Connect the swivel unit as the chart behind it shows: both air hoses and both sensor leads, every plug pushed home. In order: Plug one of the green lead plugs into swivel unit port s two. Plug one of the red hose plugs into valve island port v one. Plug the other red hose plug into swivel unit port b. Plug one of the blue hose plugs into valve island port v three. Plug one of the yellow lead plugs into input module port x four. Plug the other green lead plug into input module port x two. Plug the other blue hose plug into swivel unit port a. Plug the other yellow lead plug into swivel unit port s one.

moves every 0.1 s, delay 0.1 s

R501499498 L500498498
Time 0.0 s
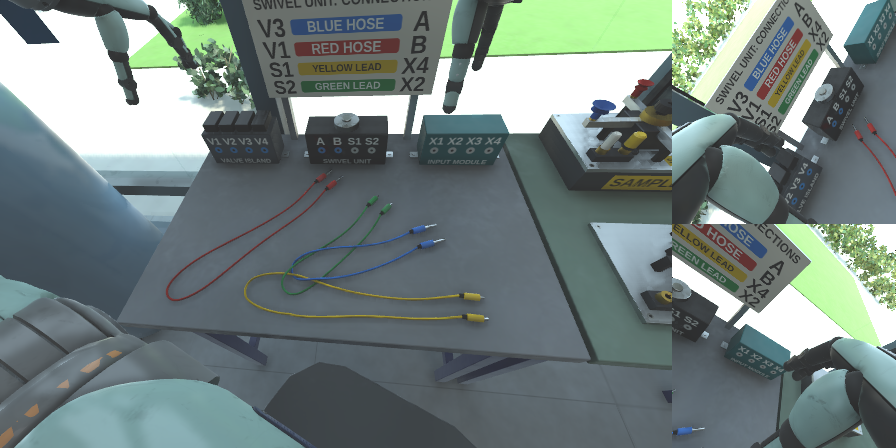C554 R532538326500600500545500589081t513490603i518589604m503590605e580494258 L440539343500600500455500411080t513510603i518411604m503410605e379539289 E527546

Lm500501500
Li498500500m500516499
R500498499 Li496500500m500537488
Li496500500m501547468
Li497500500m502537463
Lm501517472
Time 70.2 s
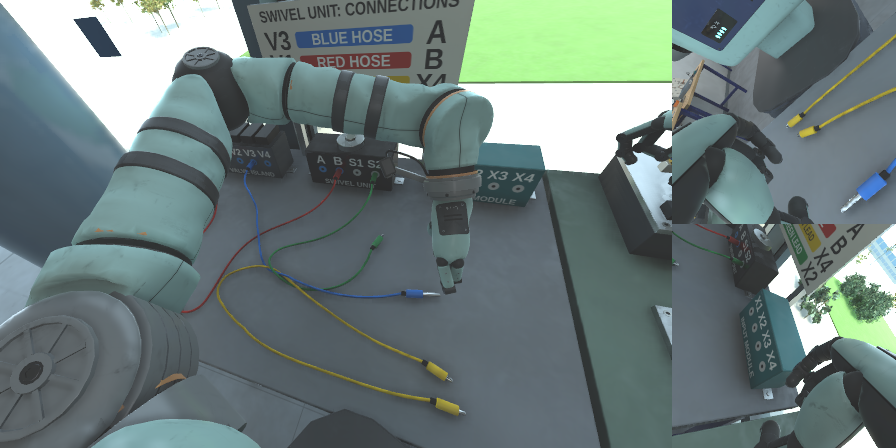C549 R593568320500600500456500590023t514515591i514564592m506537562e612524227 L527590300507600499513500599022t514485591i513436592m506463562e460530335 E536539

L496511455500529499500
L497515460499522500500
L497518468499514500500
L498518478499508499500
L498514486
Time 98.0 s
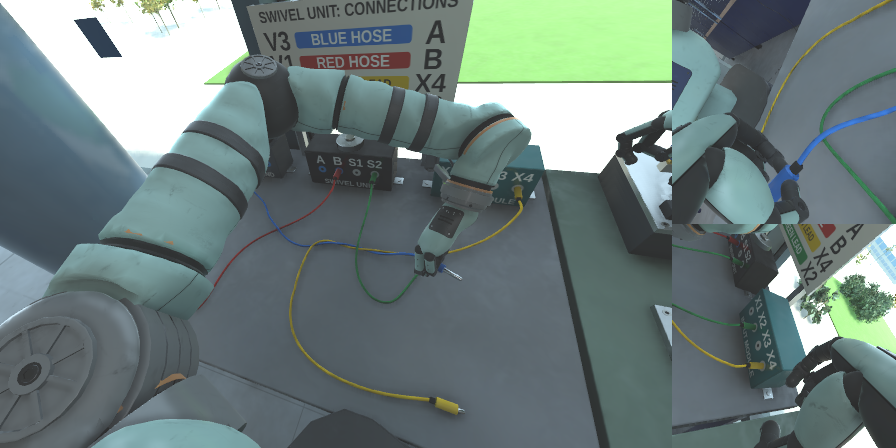C548 R593568320500600500456500590023t514515591i514564592m506537562e611524227 L525597310508599491565501576001t515472589i515453591m505463555e469533334 E536539

L461496530497462501500m500499499e438504504
L461497530497462501500e438504498
L461497530497463500500e442501492
L461497530497463500500
L461496530497463500500
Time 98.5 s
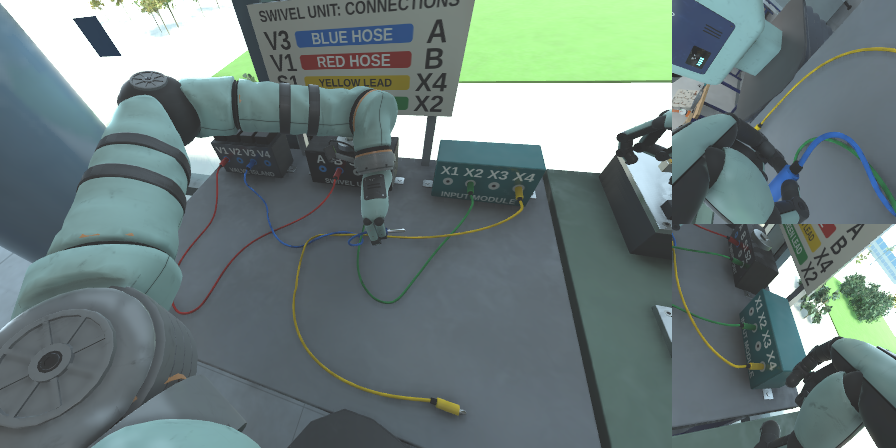C549 R593568320500600500456500590023t514515591i514564592m506537562e612524227 L504595327512599493499507600001t515472589i515453591m505462553e434534334 E536539

L461496529497463499500
L461497529497462498500
L462497529498462498500
L464497529498464498500
L466499528499466498500
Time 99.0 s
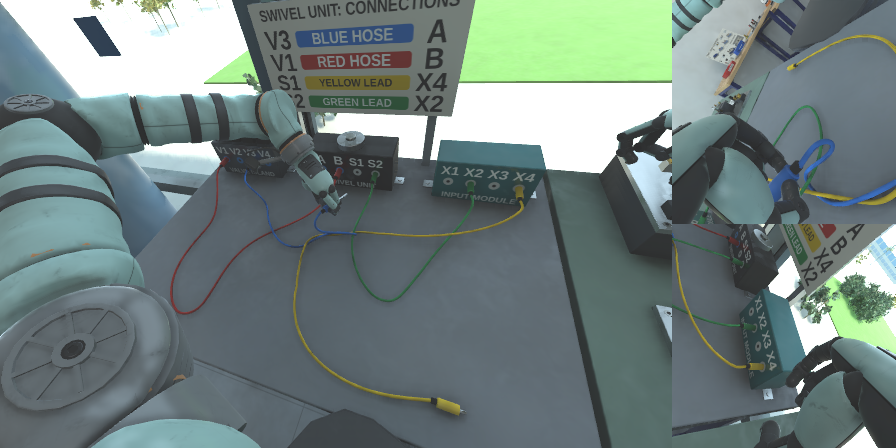C549 R593568320500600500456500590023t514515591i514564592m506537562e612524227 L483594344518598499433514573001t515472589i515453591m505462553e407531321 E536539

L474505527499472499500
L483511525500480499500
L492515521500488499500
L499516516501494500500
L502512510501498500500
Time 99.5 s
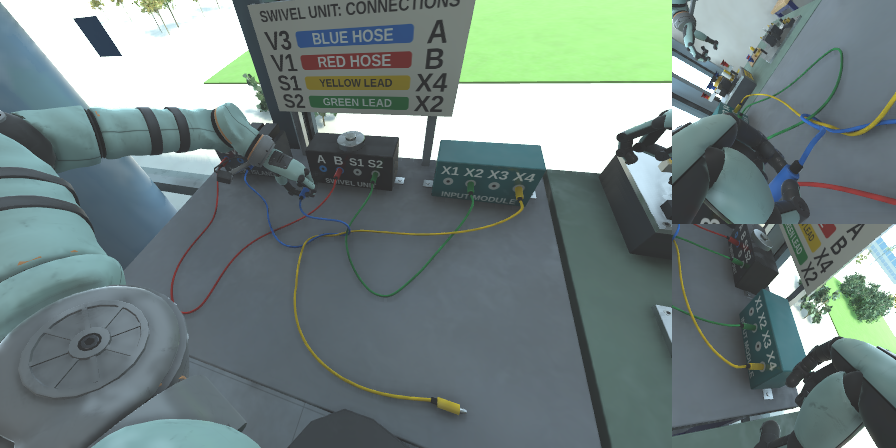C549 R593568320500600500457500590023t514515591i514564592m506537562e612524227 L471599360520598505408518534001t515472589i515453591m505462553e401530315 E536539

L502507505
L501503501
L501499499
hold
hold
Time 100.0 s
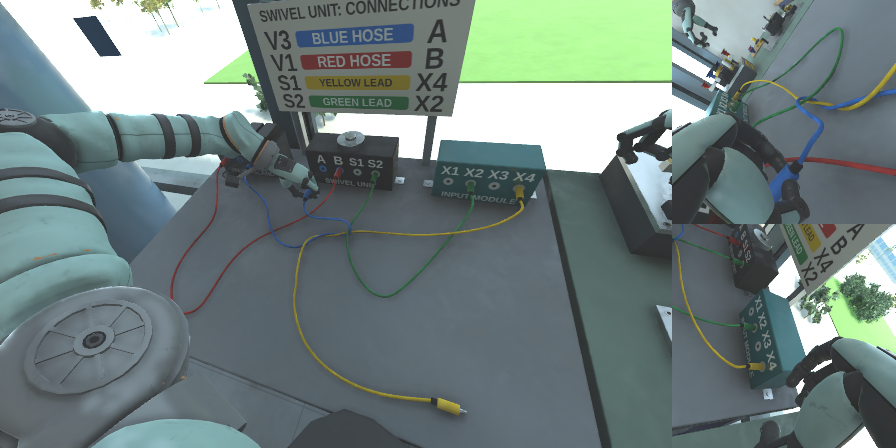C549 R593568320500600500456500590023t514515591i514564592m506537562e612524227 L471604363520598506407517533001t515472589i515453591m505462553e403533317 E536539

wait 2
L501498498
hold
L501497498
hold
Lt503478487i506523479
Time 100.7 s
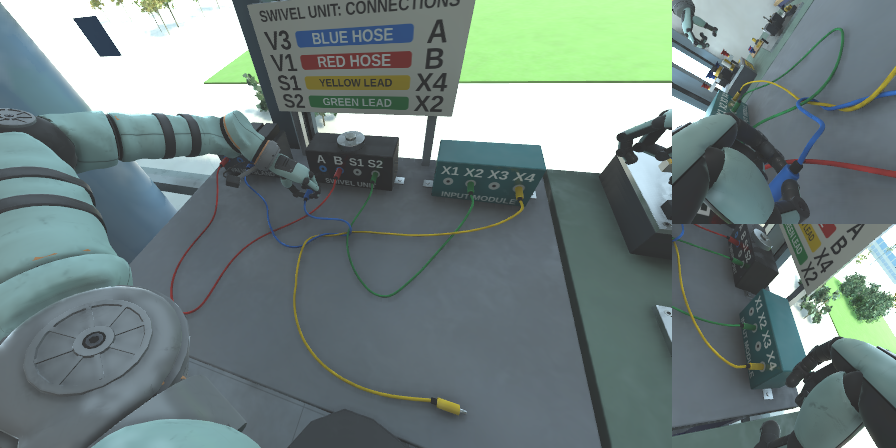C549 R593568320500600500456500590023t514515591i514564592m506537562e612524227 L471603363520598506407517533001t515472589i515453591m505462553e403532317 E536539

hold
L501499501
L502499505499500500500
L504498510
L506498516498500501500
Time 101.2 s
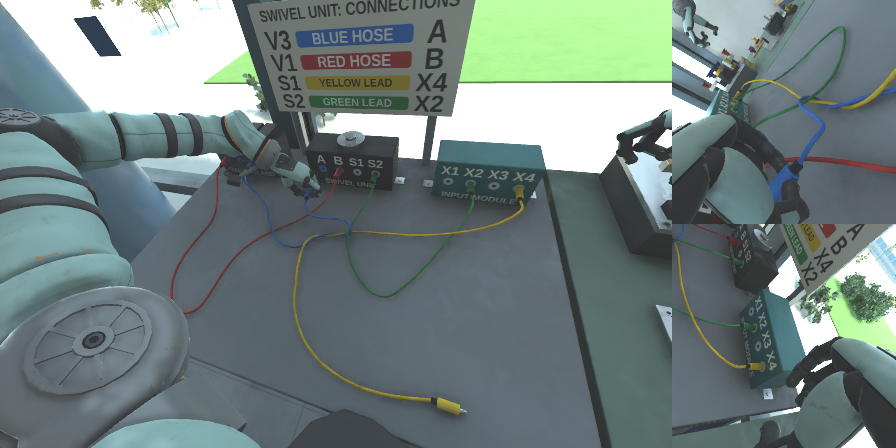C549 R593568320500600500457500590023t514515591i514564592m506537562e612524227 L472603364520598505407518533001t515472589i516453591m505462553e404533318 E536539

L507498518e519506515
L506498515499499501500
L505497512
L504498510500500500500
L504498509500502500500
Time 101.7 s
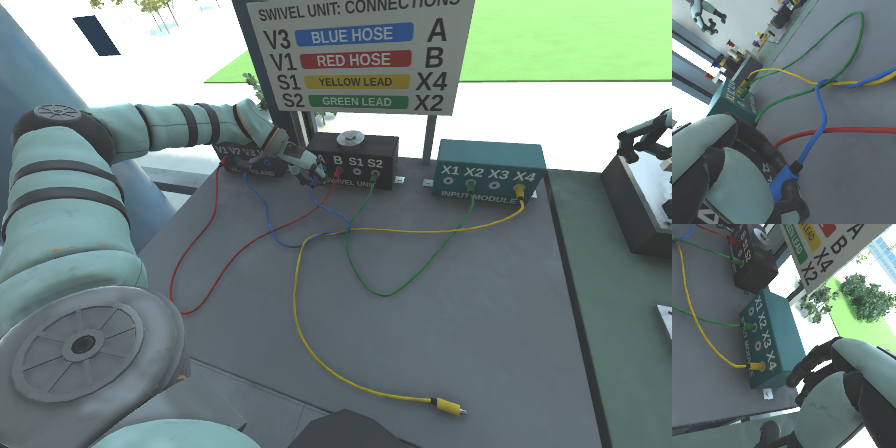C549 R593568320500600500456500590023t514515591i514564592m506537562e612524227 L475603373519598502407517532001t515472589i516453591m505462553e410536324 E536539

L504498509501504500500
L504498508502506499500
L503498507502508499500
L503499507502508500500
L503500506501506500500
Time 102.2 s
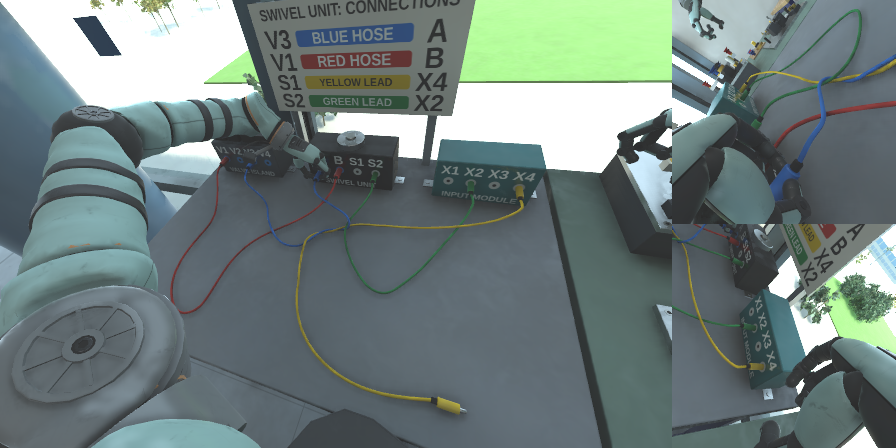C549 R593567320500600500457500590023t514515591i514564592m506537562e612524227 L477603378521598502410518540002t516472589i516453591m505462553e417539329 E536539

L503498506501504500500
L502499507
L503499509
L503499511t500477484i506523481
L503499510
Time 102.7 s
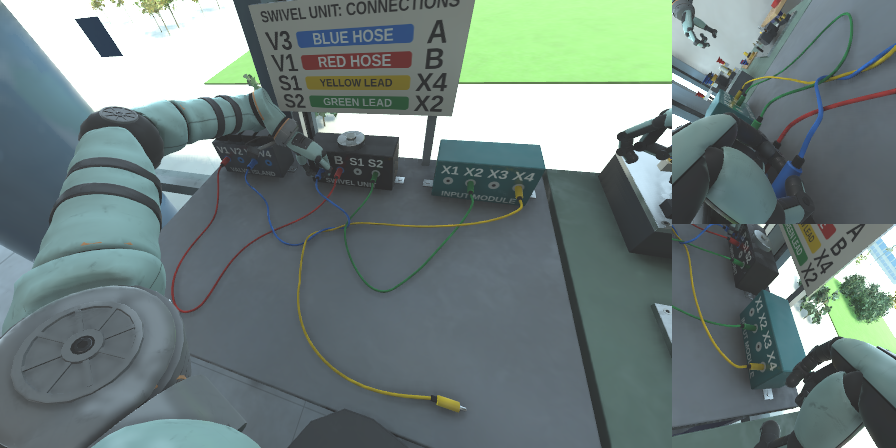C548 R593567321500600500457500590023t514515591i514564592m506537562e612524228 L478603381521598502413518546001t519472589i516453591m505462553e422541332 E536539

L502499506
L501499505
hold
L501499503500497500500
L500498500500492500500
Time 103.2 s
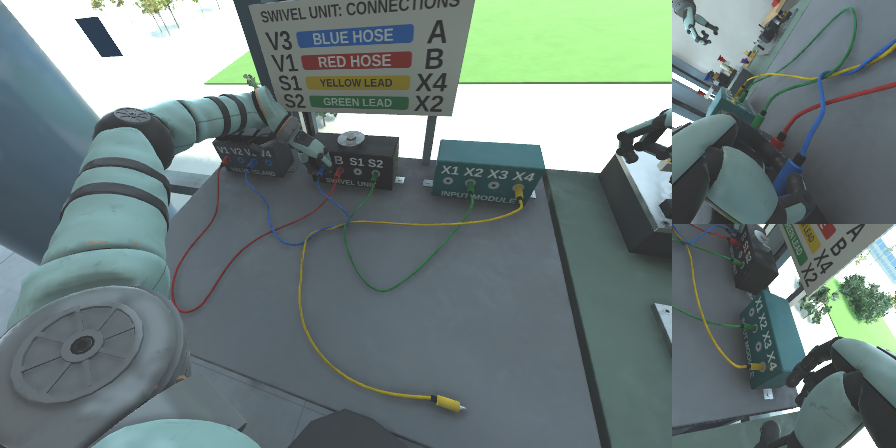C548 R593567321500600500457500590023t514515591i514564592m506537562e612524228 L479603384521598502413517547001t521471589i515453591m505462553e425542333 E536539

L499498498499490500500
L499498497499492500500
L499498497500494500500
hold
hold
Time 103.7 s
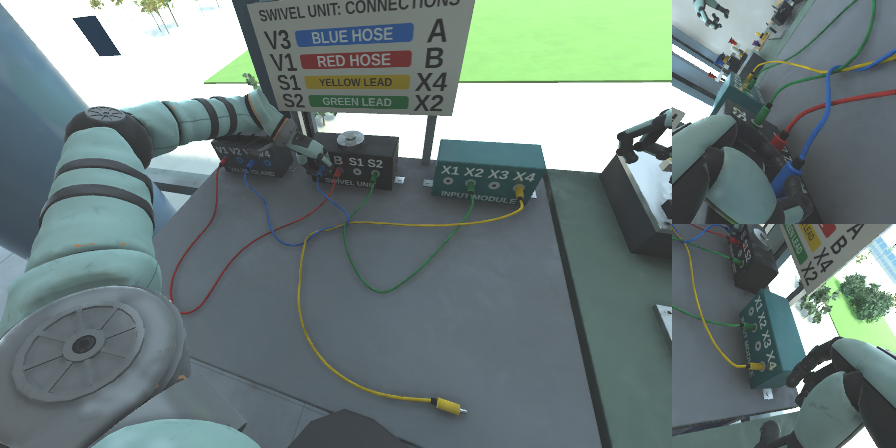C549 R593568320500600500456500590023t514515591i514564592m506537562e612524227 L478603382520598505408518535001t518471589i515452592m505462553e418540329 E536539

Lt500482489i504519486
L500498499t500493497i501508496
Lt500501500i500501500
Lt500501500i500499500
L500495498t500502499i500499499
L500490496t500502499i500499499
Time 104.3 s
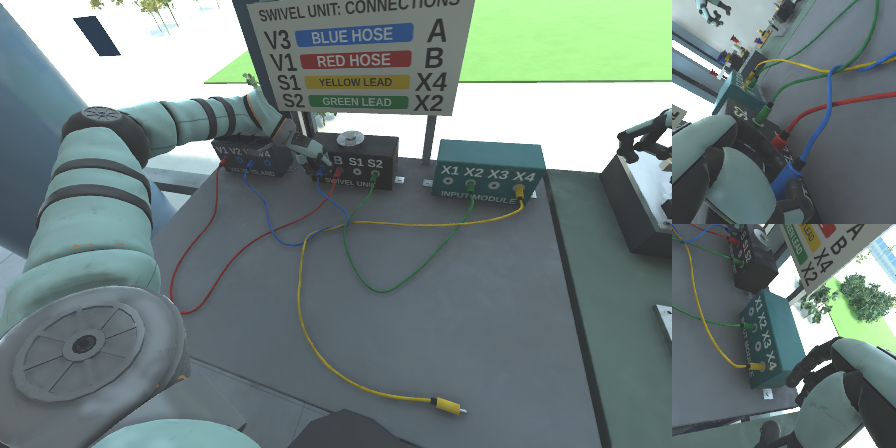C549 R593568320500600500456500590023t514515591i514564592m506537562e612524227 L478603382520598505408518534004t518473590i515450593m505462553e418539329 E536539

L499482492t499505501i499494499m500500501
L497475487t497511502i498488500m500501504
L497472479500502500500t496511502i498487500m500500505
L499471470500505500500t497507500m500500505
L504476461500510501500m500500505
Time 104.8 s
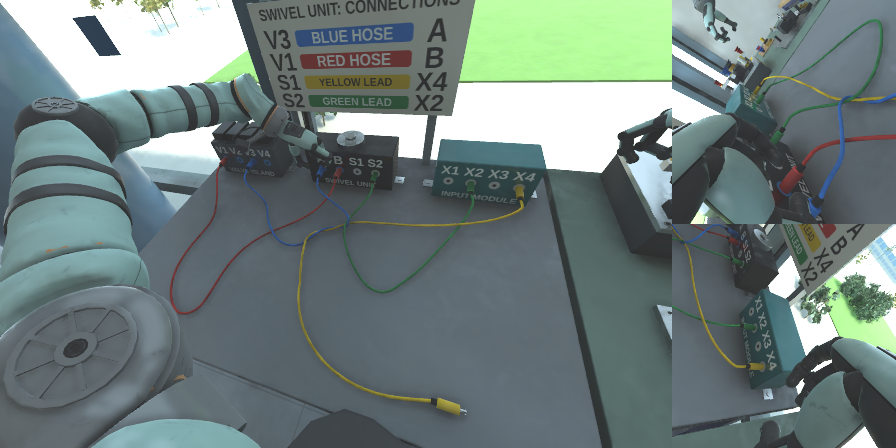C549 R593567320500600500456500590023t514515591i514564592m506537562e612524227 L477592375520598505408517536021t515484591i514438592m505463557e412534325 E536539

L511484453500514502500t499500500m500501504
L519492448500519502500m500501503
L524498446500522502500
L527501445501524502500
L527501444501524502500e516498511
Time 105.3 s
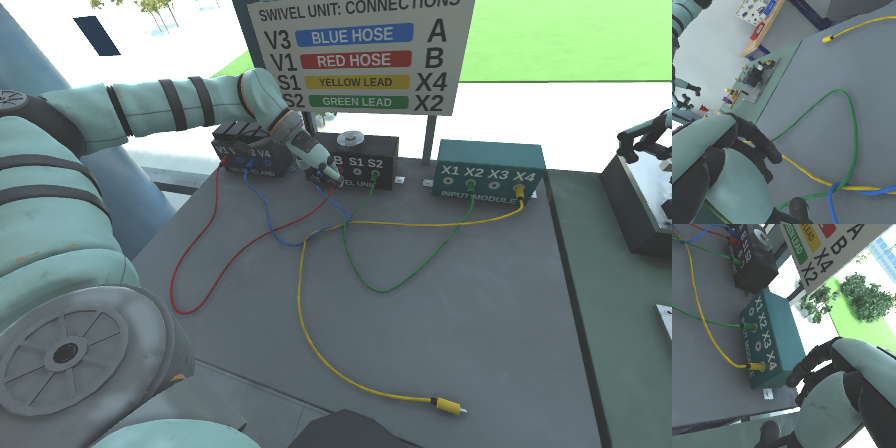C549 R593568320500600500456500590023t514515591i514564592m506537562e612524227 L486587348518598501424513563023t514485591i513436592m505464562e407529320 E536539

L527501444500524502500
L527501443501525502500
L527503443502525502500
L527502444502524502500
L527501445501524501500e542502520
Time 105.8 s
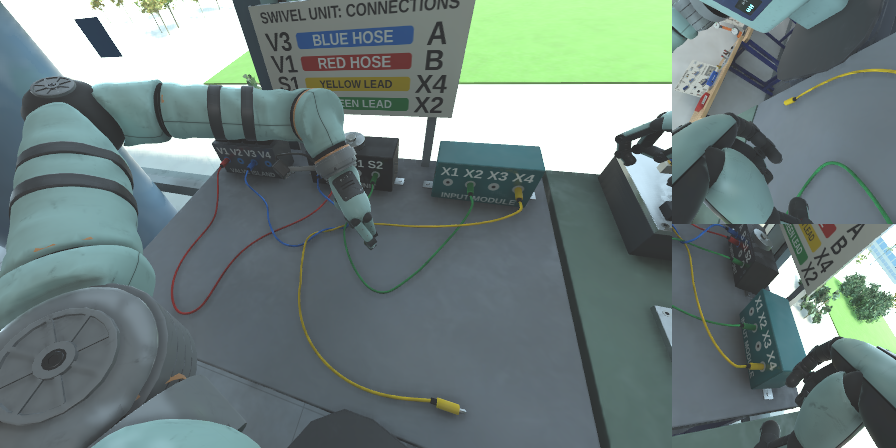C548 R593568320500600500457500590023t514515591i514564592m506537562e612524227 L500589318513599498460507591023t514485591i513436592m505464562e417530327 E536539

L526502444501524501500e548501518
L526502444502523501500e556501515
L527502444502524500500
L526501444502524500500
L525504445502522500500
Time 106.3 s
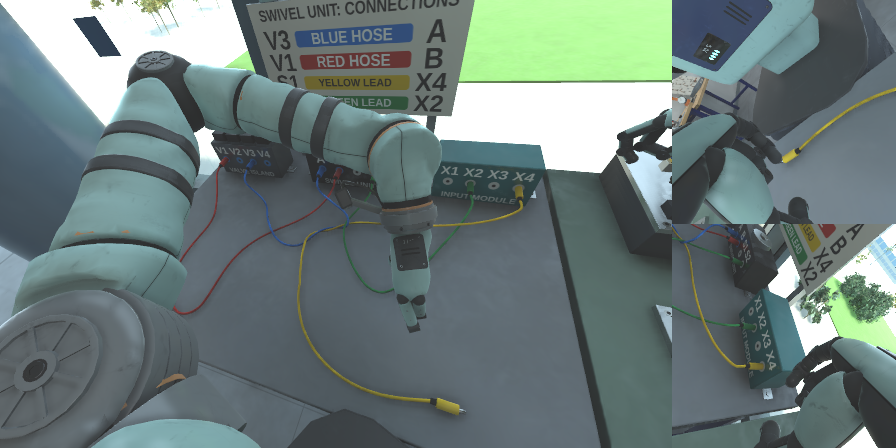C549 R593568320500600500456500590023t514515591i514564592m506537562e611524227 L515591288509600497504503600023t514485591i513436592m505464562e444529335 E536539

L523508450502519499500
L520513457501515499500
L515517467500510499500
L510518476500506499500
L505515485
